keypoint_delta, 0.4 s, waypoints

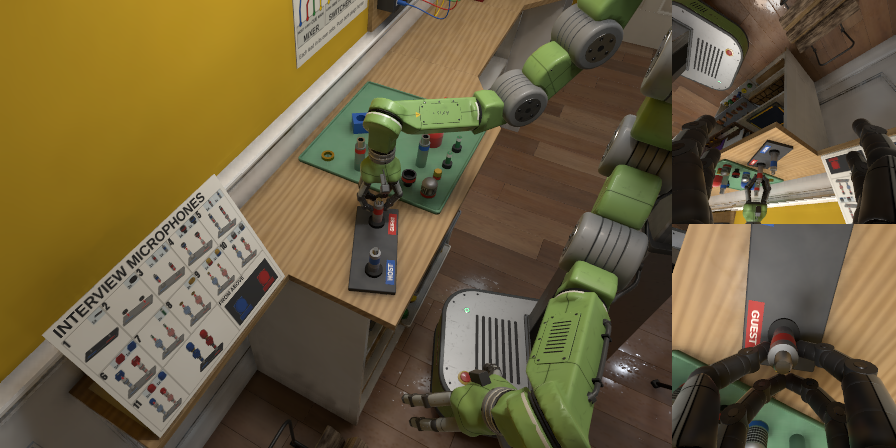R 107 871 822, 0 100 0, -100 0 -8, 19, tips 18 -18 146, 18 17 145, -18 6 146, -18 -4 146. L 193 765 295, -18 87 47, -94 0 -35, 126, tips 18 74 147, 18 -74 147, -18 -74 147, -18 74 147. Base. Camera 946, 0 76 65, 100 0 0

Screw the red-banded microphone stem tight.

R505502500484500491515499507t500518492i500476489m500476486r500525485 L500500500 B500500500
